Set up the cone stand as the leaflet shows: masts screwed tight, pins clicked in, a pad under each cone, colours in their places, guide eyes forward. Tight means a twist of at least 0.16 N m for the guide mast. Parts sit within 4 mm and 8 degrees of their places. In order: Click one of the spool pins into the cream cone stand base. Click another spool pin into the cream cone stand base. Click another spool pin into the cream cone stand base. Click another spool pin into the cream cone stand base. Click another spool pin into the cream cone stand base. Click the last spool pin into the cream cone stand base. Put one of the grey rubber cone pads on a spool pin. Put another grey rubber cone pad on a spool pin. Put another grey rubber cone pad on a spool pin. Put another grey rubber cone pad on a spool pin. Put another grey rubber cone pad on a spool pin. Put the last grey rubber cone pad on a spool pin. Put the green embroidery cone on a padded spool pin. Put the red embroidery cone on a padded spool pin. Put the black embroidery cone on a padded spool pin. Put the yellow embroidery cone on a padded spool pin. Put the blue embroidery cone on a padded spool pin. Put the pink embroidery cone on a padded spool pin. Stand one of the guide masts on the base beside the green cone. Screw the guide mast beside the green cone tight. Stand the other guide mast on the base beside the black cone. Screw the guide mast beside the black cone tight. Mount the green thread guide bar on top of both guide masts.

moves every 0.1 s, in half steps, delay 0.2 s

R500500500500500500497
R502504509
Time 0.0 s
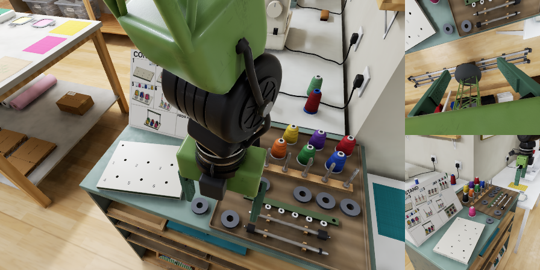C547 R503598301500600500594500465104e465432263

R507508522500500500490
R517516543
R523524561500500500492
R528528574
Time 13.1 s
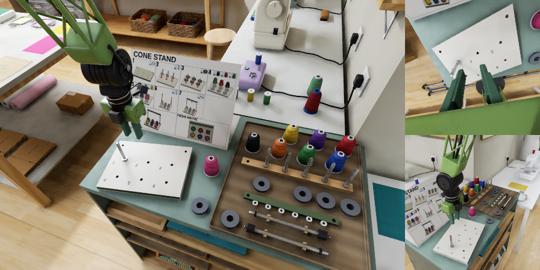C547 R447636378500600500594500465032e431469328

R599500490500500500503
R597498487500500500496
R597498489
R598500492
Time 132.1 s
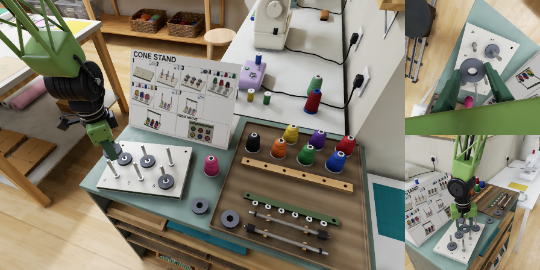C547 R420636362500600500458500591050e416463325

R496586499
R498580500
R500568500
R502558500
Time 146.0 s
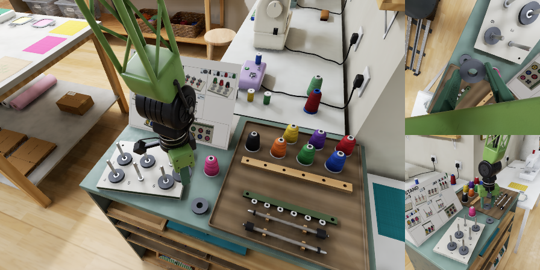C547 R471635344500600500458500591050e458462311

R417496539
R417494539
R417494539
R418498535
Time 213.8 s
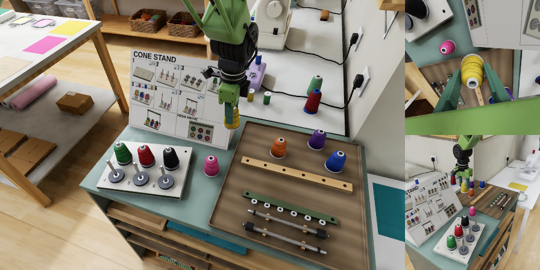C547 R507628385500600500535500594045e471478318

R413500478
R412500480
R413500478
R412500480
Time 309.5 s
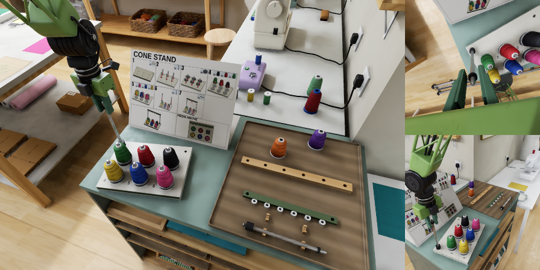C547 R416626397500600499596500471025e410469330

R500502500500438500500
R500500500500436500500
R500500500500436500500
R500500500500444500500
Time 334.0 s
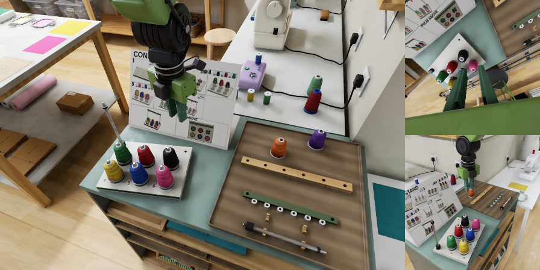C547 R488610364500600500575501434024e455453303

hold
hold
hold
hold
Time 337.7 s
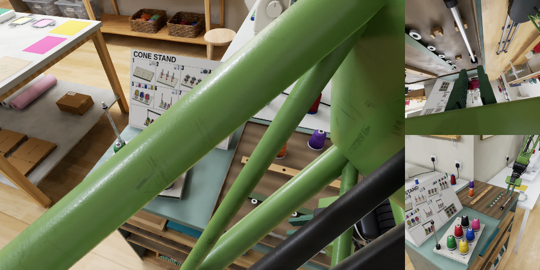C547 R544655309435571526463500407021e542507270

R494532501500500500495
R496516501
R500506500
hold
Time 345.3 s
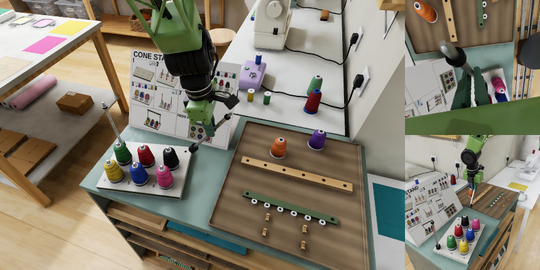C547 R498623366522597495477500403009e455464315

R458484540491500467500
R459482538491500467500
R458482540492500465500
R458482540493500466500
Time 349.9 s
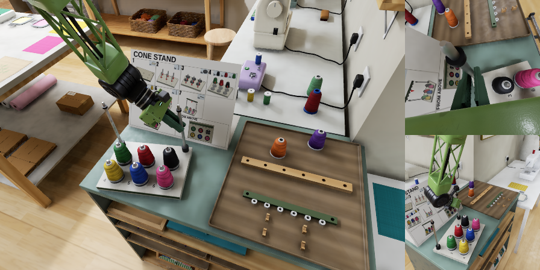C547 R479638385569571484477500403009e427491343

R500504498
R500500500
hold
hold
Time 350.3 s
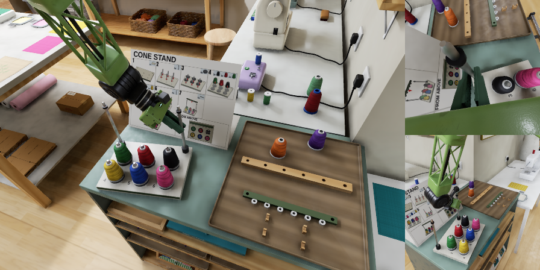C547 R479639385569571484477500403009e427492343

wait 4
R500500498500504500500
R500500498500508500500
R500500498500512500500
R500500498500516500500
R500500498500518500500
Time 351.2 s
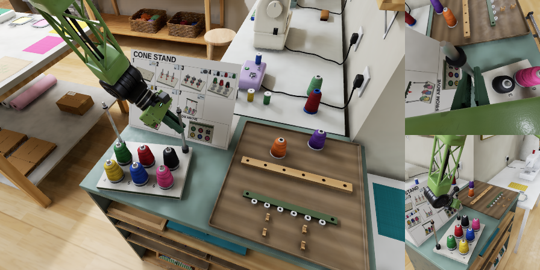C547 R479639385568571480472500404009e427493344

R500500498500520500500
R500500498500522498500
R498500498500524498500
R498500498500522500500
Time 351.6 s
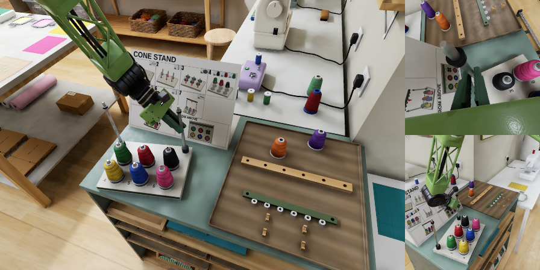C547 R479639384564571470458500409009e428495345

R501500496500522500500
R501500496500520498500
R498500498500518498500
R498500498500516500500
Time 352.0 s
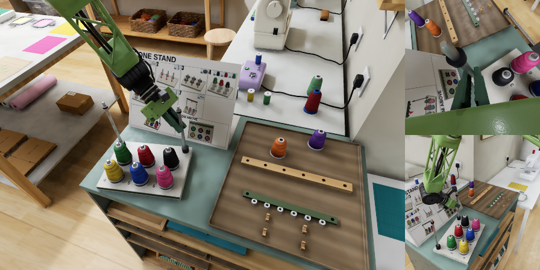C547 R479639384559571461445500416009e430498346

R498500498500514500500
R500500498498510498500
hold
R500500500
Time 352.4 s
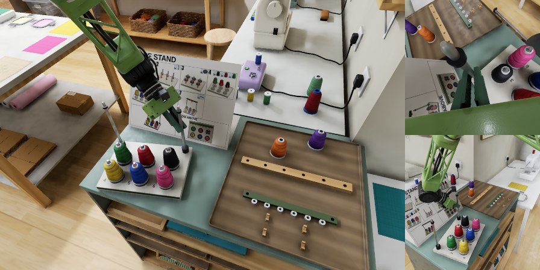C547 R478639383554571455436500423009e431500347

hold
hold
R500498500
R500494500
R500492500
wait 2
R500496498500500500523
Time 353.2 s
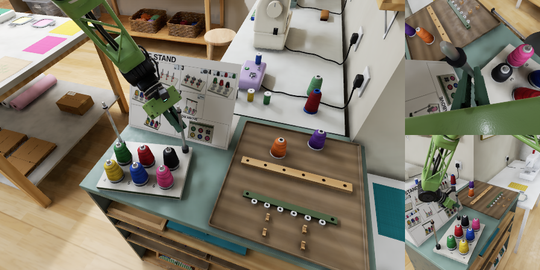C547 R478639383554571455436500423009e431500347

R500498498
hold
hold
hold
hold
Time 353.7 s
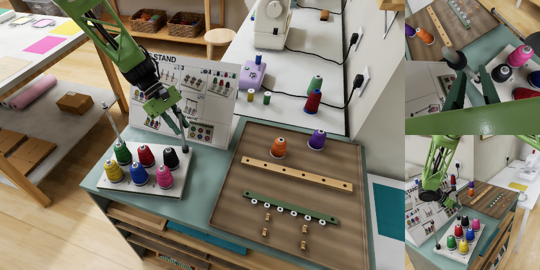C547 R478639383554571455436500423032e431500347

hold
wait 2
R500496500502498502500
R500492502505494505504
R500486502508492510500
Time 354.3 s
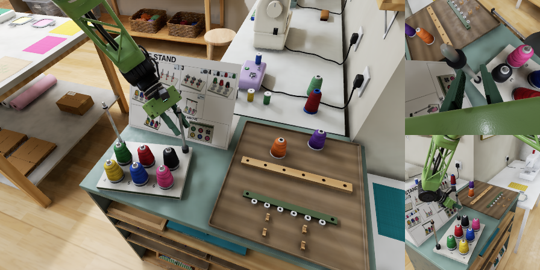C547 R478639383554571455436500423032e431499347

R499482506509488514500
R499476506512486519500
R497472505515484522505
R499468504515482524505
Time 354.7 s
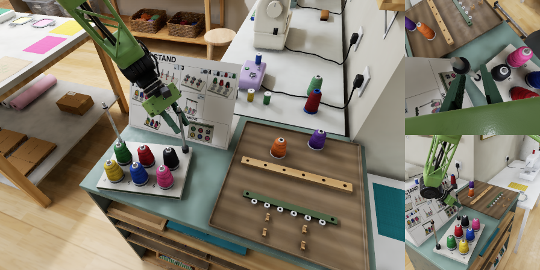C547 R478636384551578463442499419032e433491342

R499472506515480524496
R499480506510476521500
R498488502504472519500
R499494504502470517500
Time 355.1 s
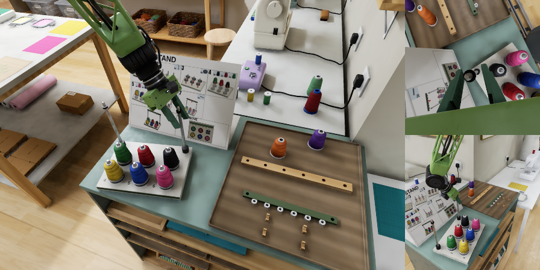C547 R478630385540589479456499410033e436479334

R500496502502470517500
R498496502500468516500
R497496503500468516500
R497496503500470516503
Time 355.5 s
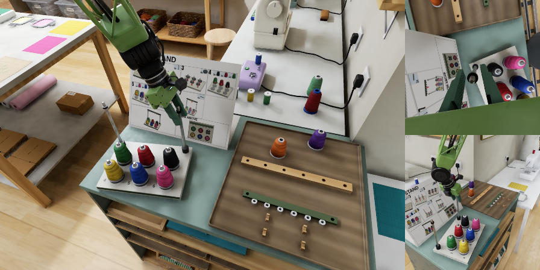C547 R478629385533594488475496403033e439475329

R498496500500470518497
R498496500500470518500
R498496502500470516500
R498496502500470516500
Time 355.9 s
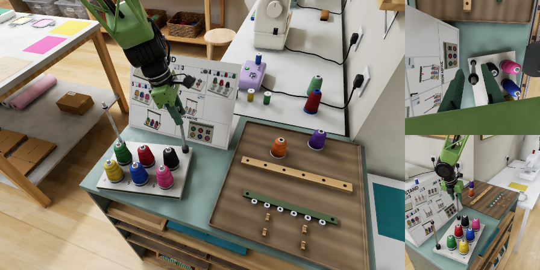C547 R477628386522597495501494400030e443472326

R496496501500470516500
R496494499502470517500
R496494499502472517500
R498494500501476515503
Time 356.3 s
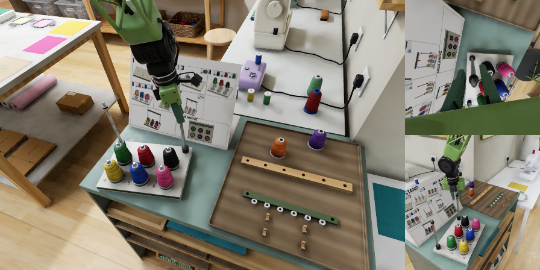C547 R476627386513599498521496402030e446470323

R498496500499478512500
R496498499500484510500
R498498500501490506495
R500500500499494504500
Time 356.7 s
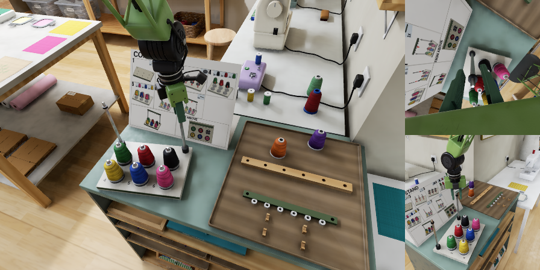C547 R476626386503600500538499408033e449470322

hold
hold
hold
hold
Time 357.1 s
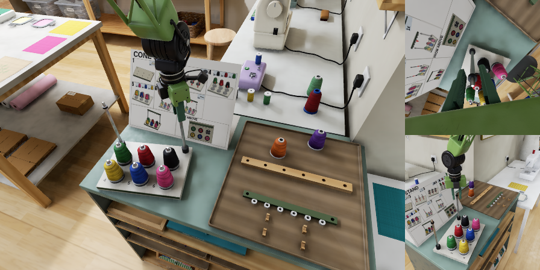C547 R476626386500600500542500409028e450470322

hold
R500500500500500500472
hold
hold
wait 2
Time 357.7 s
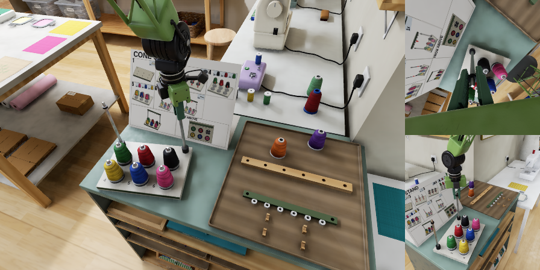C547 R476626386500600500542500409015e450470322

hold
hold
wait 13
R500500500500508500500
R500500500500520500500
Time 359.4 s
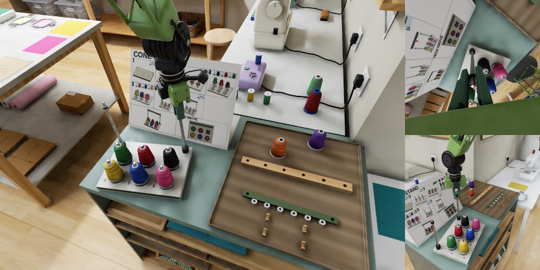C547 R476626386500600500542500409014e450470322

R500500500500528500500
R500500500500530500500
R500500500500532500500
R500500500500532500500
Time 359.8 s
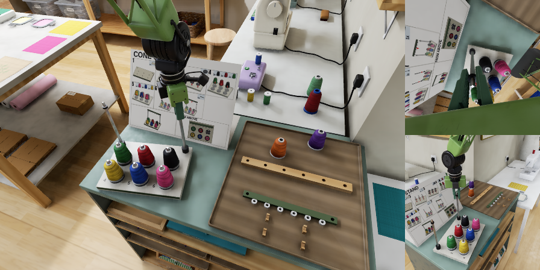C547 R476626386500600500525500403014e450470322

R500500500500530500500
R500500500500530498500
R500500500500532498500
R500500500500532500500
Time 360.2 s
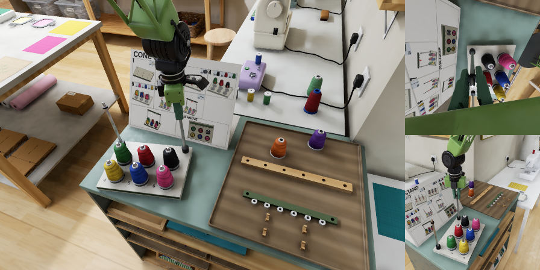C547 R476626386500600500502500400014e450470322

R500500500500532500500
R500500500500530500500
R500500500500530500500
R500500500500532500500
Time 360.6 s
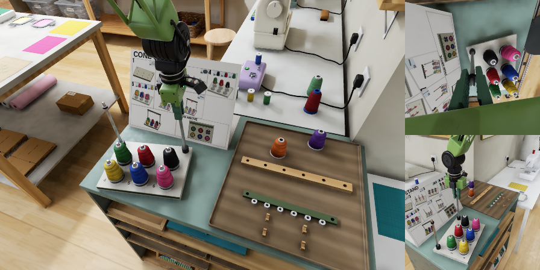C547 R476626386501600500479500402014e450470322

R500500500500532500500
R500500500500530500500
R500500500500530500500
R500500500500532500500
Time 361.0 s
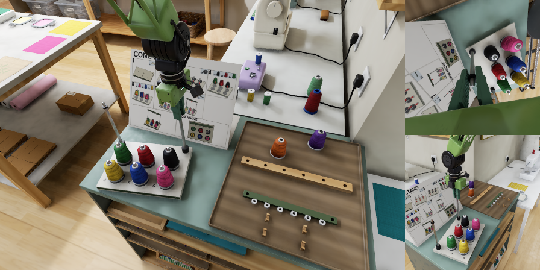C547 R476626386500600500457500410014e450470322

R500500500500524500500
R500500500500512500500
hold
hold
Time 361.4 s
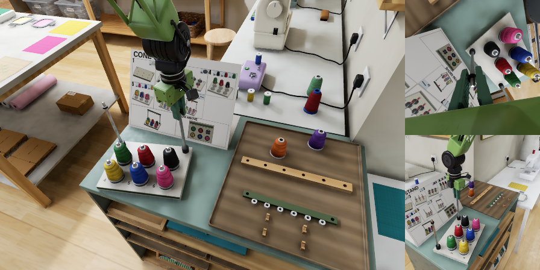C547 R475626386500600500442500419014e450470322

R500500500500504500500
R500500500500526500500
R500500500500548500500
R500500500500560498500
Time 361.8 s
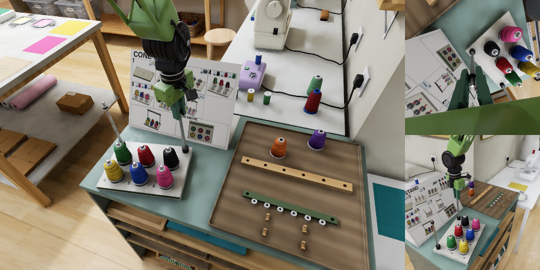C547 R475626386500600500436500423014e450470322

R500500500500562498500
R500500500500562500500
R500500500500558500500
R500500500500538498500
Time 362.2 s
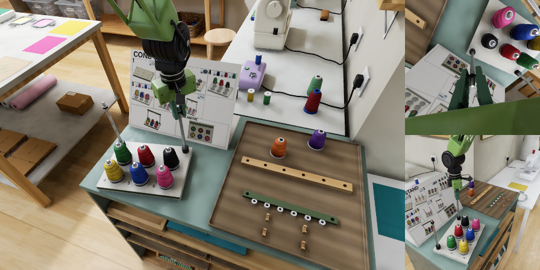C547 R475626386500600499407500464014e450470322

hold
hold
hold
R500500500500500500514
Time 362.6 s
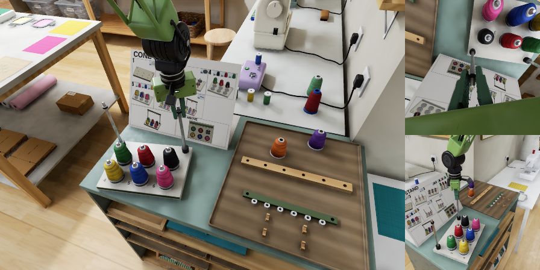C547 R475626386500600499403500475014e450470322

R500500500500500500510
hold
hold
hold
hold
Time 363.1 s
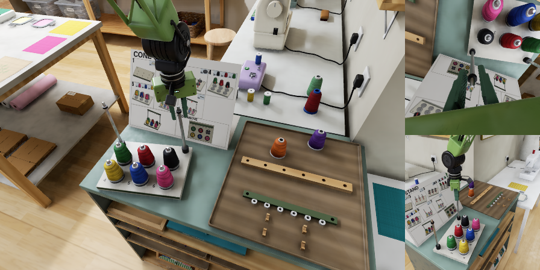C547 R475626386500600499403500475025e450470322

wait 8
R500500500500486500500
R500500500500462500500
R500500500500444500500
R500500500500438500500
